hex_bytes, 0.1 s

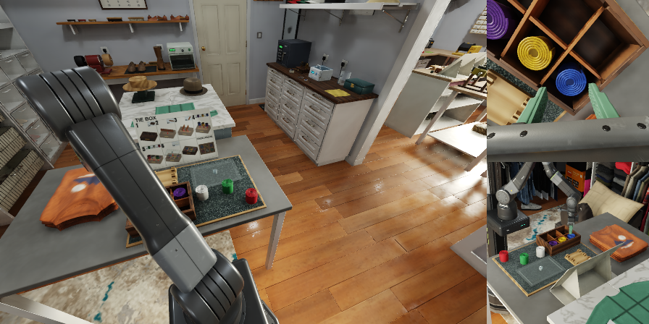R -436 603 510, 0 100 0, -44 0 -90, 60. Base. Camera 728, 0 64 76, 100 0 0

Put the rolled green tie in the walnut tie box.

86B79D7D2800800800751800800800
